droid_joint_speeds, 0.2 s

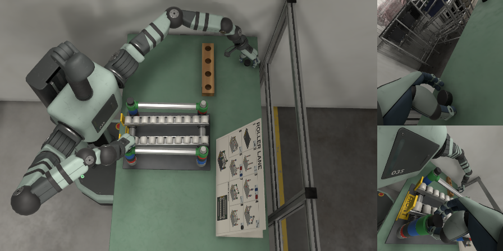R joints 152 52 67 139 32 -37 -64, 279 -67 196, 1 0 -100, 0 100 0, 23, tips 12 21 104, 20 56 105, 5 56 105, -8 36 46. L joints 138 79 30 66 44 -14 -88, 473 630 15, 0 0 -100, -98 -18 0, 49, tips 13 -9 105, 20 -70 106, 5 -70 106, -8 -34 55. Torso joints 655. Base. Camera 722 -375 1656, -18 33 -93, 85 52 2

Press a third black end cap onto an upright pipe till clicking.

[0.00, 0.00, 0.00, 0.00, 0.00, 0.00, 0.00, 0.88, 0.000, -0.095, 0.025, 0.013, 0.045, 0.015, 0.000, 0.035, 0.005, 0.000, 0.000, 0.000, 0.00, 0.00, 0.00, 0.00, 0.00, 0.00, 0.00, 0.53, 0.000, -0.036, 0.000, 0.000, 0.030, 0.000, 0.000, 0.035, 0.000, 0.000, 0.000, 0.000, 0.000, 0.000, 0.000, 0.00]
